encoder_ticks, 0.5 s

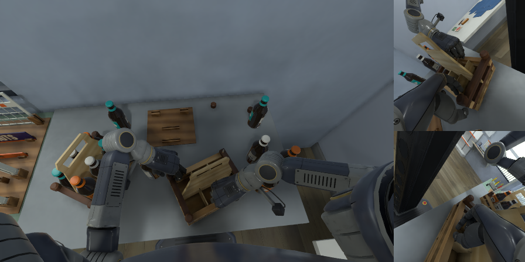R joints 76 58 -141 111 74 -40 -73, 211 -104 87, 9 5 -99, -36 93 1, 0, tips 15 37 124, 16 58 126, 6 44 74, -9 40 67, -21 39 59. L joints -45 -1 37 100 38 -99 -87, 308 66 109, 0 0 -100, 20 98 0, 38, tips 15 -20 125, 24 -73 125, 7 -74 125, -10 -40 65, -21 -39 59. Torso joints 750. Base. Head -6 60. Camera 98 -8 774, 49 -5 -87, -10 -99 0
2913,2711,446,3315,2888,1588,1212,0,15,37,124,16,58,126,6,44,74,-9,40,67,-21,39,59,1536,2033,2466,3186,2482,919,1059,38,15,-20,125,24,-73,125,7,-74,125,-10,-40,65,-21,-39,59,750,0,0,2048,1983,2732

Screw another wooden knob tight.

2912,2706,440,3297,2889,1592,1200,4,16,33,125,15,62,127,6,44,74,-9,40,67,-21,39,59,1553,1794,2271,3353,2325,1358,1710,39,15,-20,125,24,-73,125,7,-74,125,-10,-41,66,-22,-39,59,749,0,0,2048,1982,2732
